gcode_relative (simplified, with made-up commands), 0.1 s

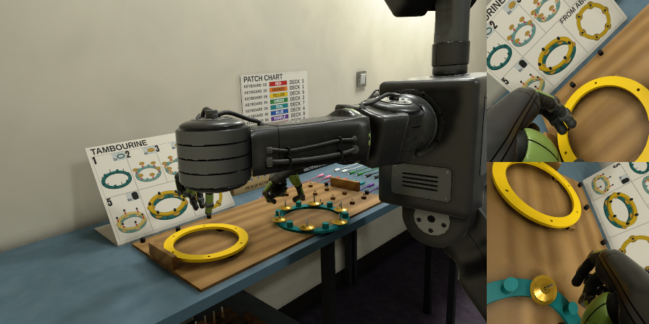R 452 18 61, 0 -1 -100, 66 75 -1, 30, tips 16 16 107, 16 78 107, 6 43 74, -10 41 64, -22 40 58. L 452 312 140, 0 0 -100, -98 22 0, 37, tips 15 -21 124, 24 -73 125, 7 -73 125, -10 -40 66, -21 -39 60. Base. Camera -251 824 439, 71 -66 -22, -69 -72 -7

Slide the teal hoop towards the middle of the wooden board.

T1 G91 G1 X7.1 Y-2.3 Z-13.2 A-0.1 B0.3 C-2.6 S29.9
T2 G91 G1 X0.0 Y0.0 Z0.0 A0.0 B0.0 C0.0 S37.6
